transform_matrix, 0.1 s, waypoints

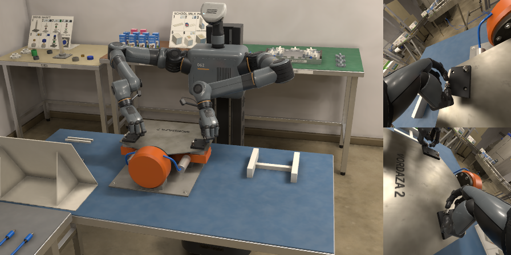R 535 -257 121, -2 -1 -100, 66 75 -2, 8, tips 17 29 108, 25 63 109, 6 44 75, -13 40 66. L 525 60 123, 1 -2 -100, -79 -61 0, 9, tips 17 -29 108, 26 -64 109, 6 -44 75, -13 -40 66. Base. Camera 2228 515 990, -87 -27 -41, -28 96 -3
right matrix: -0.750 0.661 -0.017 0.535 0.661 0.750 -0.015 -0.257 0.003 -0.022 -1.000 0.121; gripper: 0.008; thumb: 0.017 0.029 0.108; index: 0.025 0.063 0.109; middle: 0.006 0.044 0.075; ring: -0.013 0.040 0.066
left matrix: 0.609 -0.793 0.015 0.525 -0.793 -0.609 -0.021 0.060 0.026 0.001 -1.000 0.123; gripper: 0.009; thumb: 0.017 -0.029 0.108; index: 0.026 -0.064 0.109; middle: 0.006 -0.044 0.075; ring: -0.013 -0.040 0.066
base: 0.000 0.000 0.000

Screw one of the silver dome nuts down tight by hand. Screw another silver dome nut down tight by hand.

right matrix: -0.998 0.060 -0.019 0.534 0.060 0.998 -0.011 -0.253 0.019 -0.012 -1.000 0.121; middle: 0.006 0.044 0.074; ring: -0.013 0.040 0.067
left matrix: 0.922 -0.388 0.009 0.522 -0.387 -0.922 -0.006 0.059 0.011 0.002 -1.000 0.123; thumb: 0.016 -0.028 0.108; index: 0.025 -0.063 0.109
base: 0.000 0.000 0.001
